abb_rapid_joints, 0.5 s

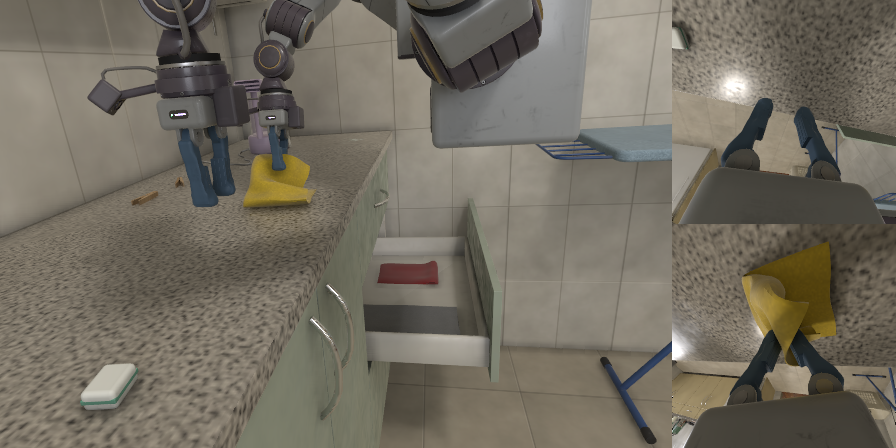R joints 133 19 49 115 37 -26 4, 349 -71 968, -1 23 -97, 3 -97 -23, 2. L joints 152 52 43 130 73 -30 -22, 297 269 1015, 0 0 -100, 0 -100 0, 25. Torso joints 472. Base. Camera 72 664 1115, 23 -92 -33, -97 -21 -9
T_ROB_R: MoveAbsJ [132.7,19.4,48.8,114.7,36.9,-26.4,4.5], vmax, fine, tool0;
T_ROB_R: g_MoveTo 2.4;
T_ROB_L: MoveAbsJ [152.3,51.8,42.8,130.2,73.0,-30.1,-22.1], vmax, fine, tool0;
T_ROB_L: g_MoveTo 25.2;
Set_torso [471.8];
Set_base [0.0,0.0,0.0];

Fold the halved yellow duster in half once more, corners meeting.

T_ROB_R: MoveAbsJ [130.6,9.8,45.1,112.0,41.1,-24.8,2.5], vmax, fine, tool0;
T_ROB_R: g_MoveTo 0.0;
Set_base [0.1,0.0,0.0];
